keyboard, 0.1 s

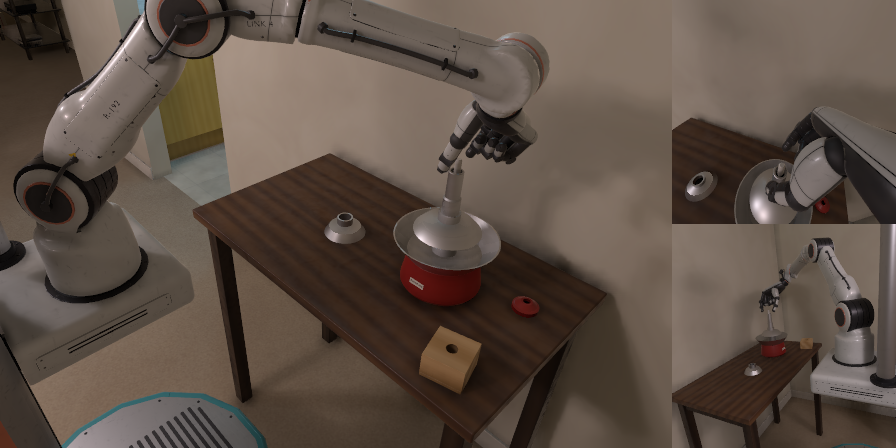R 235 434 847, -30 89 33, 73 0 68, 40, tips 22 25 176, 21 109 178, 9 62 104, -14 58 89, -30 56 83. Camera 741, 0 57 82, 100 -1 0

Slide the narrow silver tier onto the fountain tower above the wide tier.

> a7 f6 w17 q1 middle 0 0 1 ring 0 0 2
